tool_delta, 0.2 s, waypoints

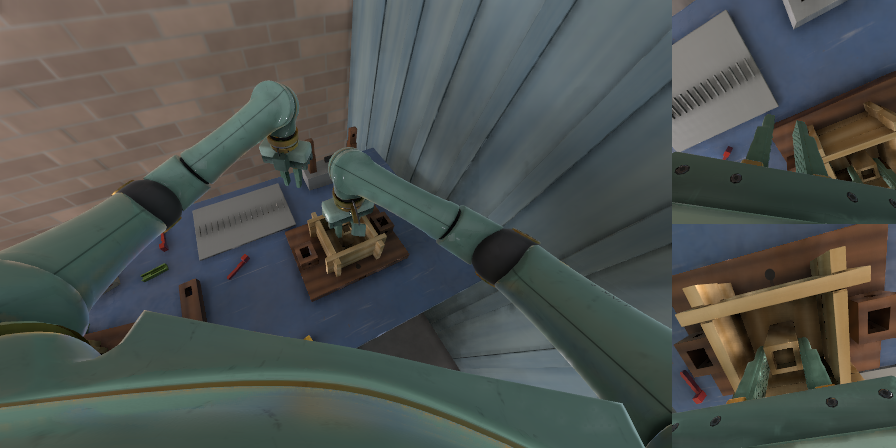R 27 502 311, 0 100 0, -91 0 -42, 34. L -116 447 430, 0 100 0, 97 0 -25, 23. Base. Camera 615, 0 84 55, 100 0 0

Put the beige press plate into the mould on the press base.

R500500500500500500514 L500500500 B500500500
